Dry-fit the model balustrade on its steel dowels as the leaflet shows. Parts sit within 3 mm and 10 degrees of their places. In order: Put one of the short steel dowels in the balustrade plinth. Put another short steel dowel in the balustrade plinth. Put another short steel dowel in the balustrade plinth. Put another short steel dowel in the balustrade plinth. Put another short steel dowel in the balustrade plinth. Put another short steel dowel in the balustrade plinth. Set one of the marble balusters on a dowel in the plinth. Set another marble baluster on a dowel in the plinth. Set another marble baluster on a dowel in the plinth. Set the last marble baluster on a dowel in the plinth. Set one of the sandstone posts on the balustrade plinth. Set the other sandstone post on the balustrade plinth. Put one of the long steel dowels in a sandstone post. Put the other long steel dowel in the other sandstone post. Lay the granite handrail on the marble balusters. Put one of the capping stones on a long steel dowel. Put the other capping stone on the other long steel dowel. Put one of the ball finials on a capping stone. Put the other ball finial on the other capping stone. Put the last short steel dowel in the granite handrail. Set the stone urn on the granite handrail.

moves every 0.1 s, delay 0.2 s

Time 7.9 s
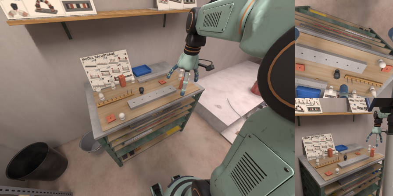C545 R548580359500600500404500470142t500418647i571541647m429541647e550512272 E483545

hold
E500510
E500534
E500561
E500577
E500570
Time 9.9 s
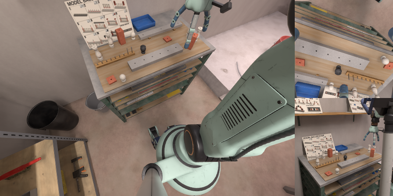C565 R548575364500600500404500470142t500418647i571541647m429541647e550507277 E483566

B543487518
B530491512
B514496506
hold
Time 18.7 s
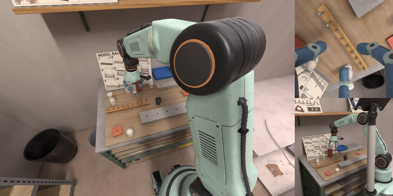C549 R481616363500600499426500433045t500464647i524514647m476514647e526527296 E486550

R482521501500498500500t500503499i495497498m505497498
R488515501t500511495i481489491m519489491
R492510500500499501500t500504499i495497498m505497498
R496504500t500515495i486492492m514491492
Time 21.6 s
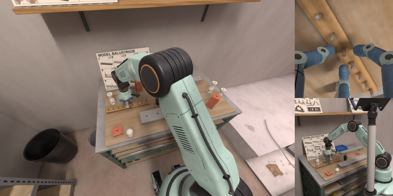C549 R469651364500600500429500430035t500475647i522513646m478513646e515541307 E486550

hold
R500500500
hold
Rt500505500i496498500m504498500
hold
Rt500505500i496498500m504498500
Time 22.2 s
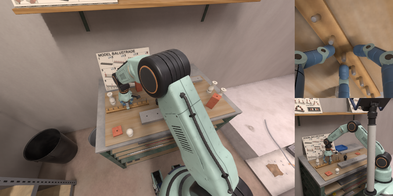C549 R469653364500600500429500430035t500475647i522513646m478513646e514542308 E486550

Rt500505500i496497500m504498500
Rt500505500i496497500m504498500
Rt500505500i496497500m504497500
Rt500505500i496498500m504497500
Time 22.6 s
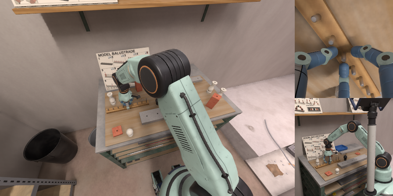C549 R469653364500600500429500430023t500482647i517510646m483510647e514542308 E486550

Rt500505500i496498500m504497500
Rt500505500i496498500m504498500
Rt500505500i496498500m505498500
Rt500505500i496497500m505498500
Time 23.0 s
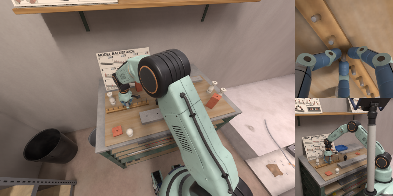C549 R469653364500600500429500430013t500487647i513508647m487507647e514542308 E486550

Rt500501500i495497500m505497500
Rt500500499i500500499m505497499
Rt500505497i495497497m504497497
Rt500509496i491495495m507496495
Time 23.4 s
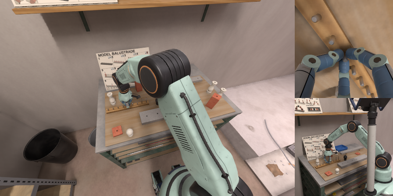C549 R469653365500600500429500430005t500491648i510506648m491506647e514542308 E486550

Rt500510496i490494495m508496495
Rt500507497i492495496m507496496
R500499500i492495495
R500497500
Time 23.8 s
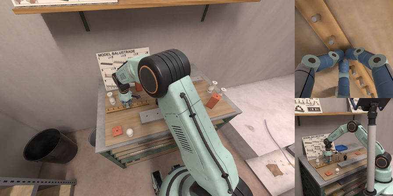C549 R469653364500600500429500430003t500492647i510506647m492505647e514542308 E486550

R500495500t500507497i491495495
R500491500m508496495
R500488500t500507496
R499486500i491494495
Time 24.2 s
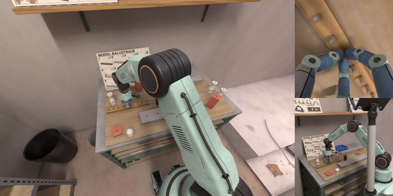C549 R469652365500600500429500430003t500492647i510506647m492505647e515541307 E486550

R499487500t500507496
R500490499m509495495
R500493500499500500500i490494494
R500496500t500508496
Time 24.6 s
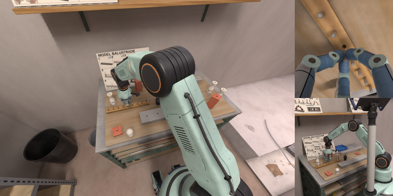C549 R469646365500600501429500430003t500492647i510506647m492505646e515539306 E486550

hold
Ri490493494
Rm510495494
R500499500
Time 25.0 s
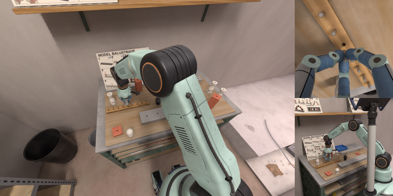C549 R469644364500600500429499430003t500492647i510506647m492505646e516539305 E486550

R502497499i489493493
R506495498
R512490496
R517485493
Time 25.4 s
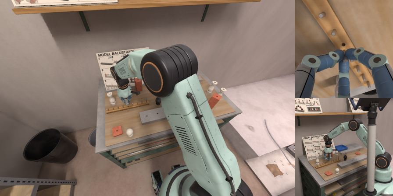C549 R470643364500600500429499430003t500492647i510505646m492505646e517538305 E486550

R524481491
R531479490
R539481491
R545485493500500499500
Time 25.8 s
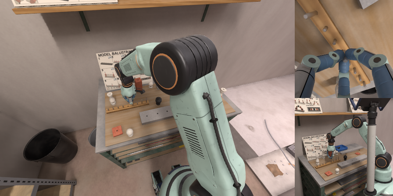C549 R480636360499600500429499430003t500492647i510505646m492505646e524530299 E486550

R548490497
R550495500
R550499502
R550501504
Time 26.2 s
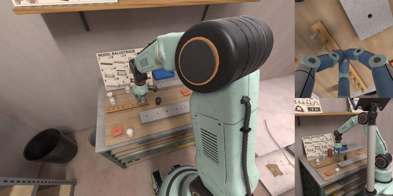C549 R497631359499600500429500430003t500492647i510505646m492505646e532523294 E486550

R549501504
R548501503
R549501502
R549501502
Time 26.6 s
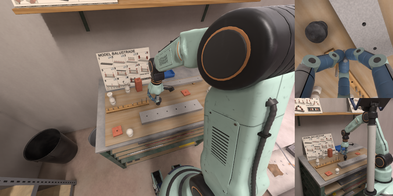C549 R519632360499600500429499430003t500492647i510505646m492505646e541520292 E486550

R549501501
R549501501
R548501501
R549501502
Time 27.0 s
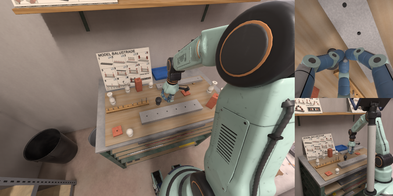C549 R540632360499600500429499430003t500492647i510505646m492505646e547519290 E486550

R550501503
R550502503
R547505504500499499500
R546509504
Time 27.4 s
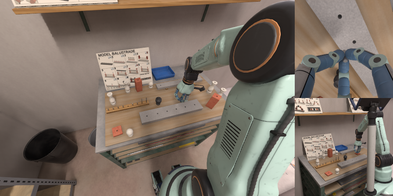C549 R562632361499600500429499430003t500492647i510505646m492505646e554519291 E486550

R542513505500498499500
R537515506500496499500
R529516505500496499500
R521514505
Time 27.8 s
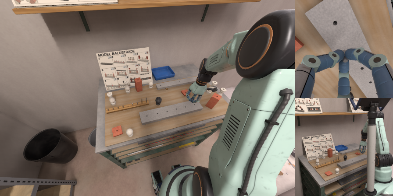C549 R583638363499600500432499427003t500492647i510505646m492505646e562523297 E486550

R514511504500499500500
R509507503
R504503501501499499500
hold
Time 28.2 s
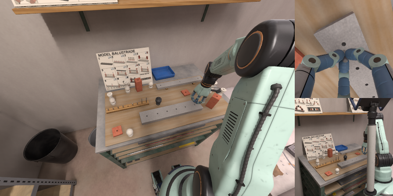C549 R590642365499600499433499425003t500492647i510505646m492505646e566526301 E486550

hold
hold
R500504500
R500507499
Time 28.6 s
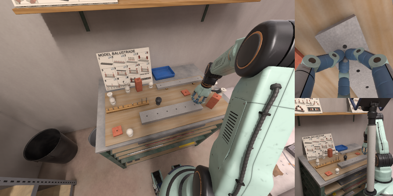C549 R591643365500600500434500425003t500492647i510505646m492505646e566526302 E486550

R500508498
R499507499m510496494
R499504499
hold
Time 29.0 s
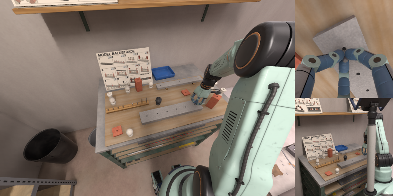C549 R590646365500600500434500425003t500492647i510505646m492505646e566527303 E486550

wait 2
R501501501
R501502501
R500502501
hold
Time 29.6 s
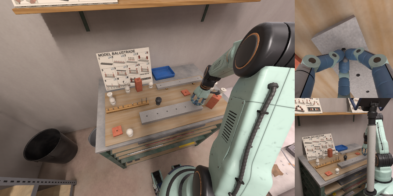C549 R591646365500600500434500425003t500492647i510505646m492505646e567527303 E486550

R500500500
hold
hold
R500502500
R500504500
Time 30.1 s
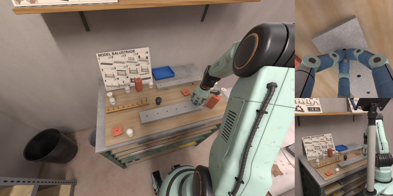C549 R590647365500600500434500425003t500492647i510505646m492505646e567527303 E486550

R500505500
R500504500
R500504500
R500504500
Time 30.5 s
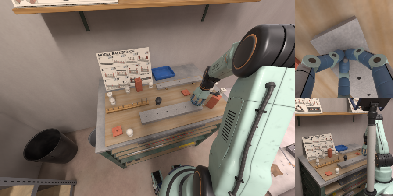C549 R591648365500600500434500425003t500492647i510505646m492505646e567528304 E486550

hold
R500501500
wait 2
Rt500504498i494497497m505498498
Rt500501500i499500500m501500500
Rt500498500i502501500m498501500
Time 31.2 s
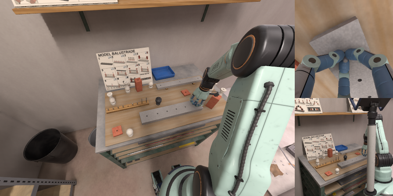C549 R591650365500600500434500425003t500492646i510505646m492505646e567528305 E486550

Rt500495500i504502500m497502500
Rt500487500i509505500m491505500
Rt500481500i515508500m486508500
Rt500481499i515509500m486508500
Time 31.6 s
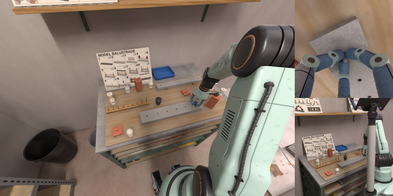C549 R591650365500600500434500425007t500491646i511507646m490506646e567528305 E486550

Rt500486499i513507500m488506500
Rt500496500i509505500m492504500
Rt500504501
Rt500506501i502501500
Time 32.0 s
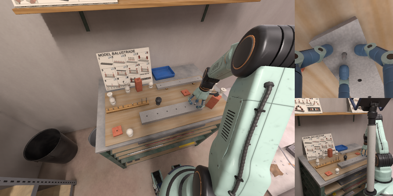C549 R591650365500600500434500425044t500469645i527515646m476514646e567528305 E486550

Ri500500501m499500500
Rm501500500
Ri493496501m502499501
Rt500501500i496498500m503499501
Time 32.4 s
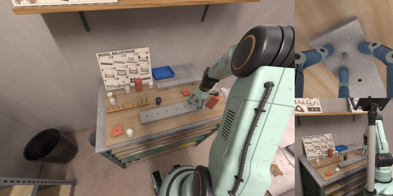C549 R591650365500600500434500425045t500474647i530517646m472516646e567528305 E486550

Ri495498500m503498500
Ri495497500m504497500
Rt500502499i497498499m503498499
Rt500506498i493496497m507496497
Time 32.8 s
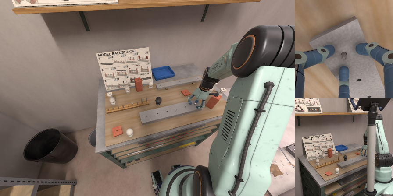C549 R591649365500600500434500425039t500475647i525515647m475514647e567528305 E486550

R500499501t500508497i489494496m510494496
R500494501
R500487500t500495502i502501502m497502502
R500479500
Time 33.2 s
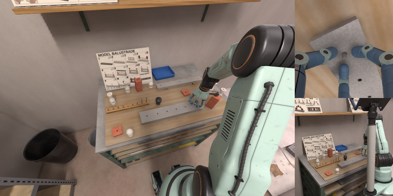C549 R590649365500600500434500425023t500481644i517510644m483510644e567528305 E486550

R496473500
R488470499500499500500
R476474498499498500500
R464484496499498500500
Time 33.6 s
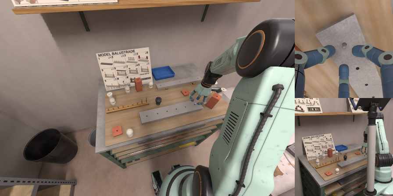C549 R588638365500600501434501425033t500476647i521512646m479512646e564524298 E486550

R455493496500497501500
R450497496500497501500
R448499495500497500500
R449500495500497500500
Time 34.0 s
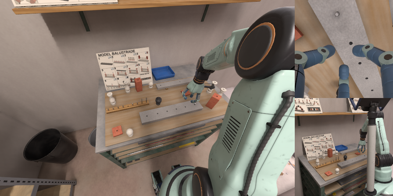C549 R573633363500600500437500422033t500475647i521512646m479513646e559521294 E486550

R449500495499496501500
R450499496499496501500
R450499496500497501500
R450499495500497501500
